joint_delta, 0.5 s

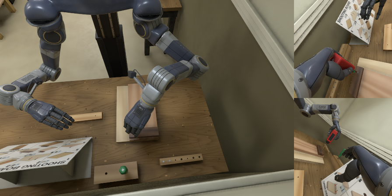R joints 78 31 -57 107 97 -79 -54, 438 -181 185, 32 56 -77, 38 66 64, 75, tips 15 1 124, 21 92 125, 4 92 125, -13 92 122, -28 94 108. L joints 44 72 -61 102 75 -82 3, 492 110 216, 0 -4 -100, -69 72 -3, 29, tips 34 -25 123, 18 -72 125, 4 -66 123, -12 -61 121, -27 -85 110. Torso joints 603. Base. Camera 692 125 819, -46 7 -89, 11 99 2

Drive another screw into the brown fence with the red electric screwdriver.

R497502501499500502502500t500500500m500500500r500500500l500500500 L501490487497493503484485t489460482i502529490m501509497r500502499l500500500 B500500500
